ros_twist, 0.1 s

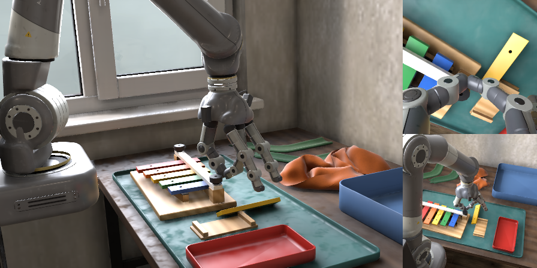R 429 -116 844, 1 0 -100, 47 -88 1, 0, tips 0 -13 172, 30 104 172, 0 4 172, -30 101 173. Camera 22 -1067 1197, 34 91 -25, 93 -36 -5

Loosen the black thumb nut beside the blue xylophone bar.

twist: {linear: {x: -0.008, y: -0.001, z: -0.003}, angular: {x: 0.02, y: 0.06, z: 1.88}}
gripper: {position: 0.004}
thumb: {thumb_x: 0.000, thumb_y: 0.014, thumb_z: 0.002}
index: {index_x: 0.000, index_y: 0.000, index_z: 0.000}
middle: {middle_x: 0.000, middle_y: -0.022, middle_z: 0.000}
ring: {ring_x: 0.000, ring_y: 0.000, ring_z: 0.000}
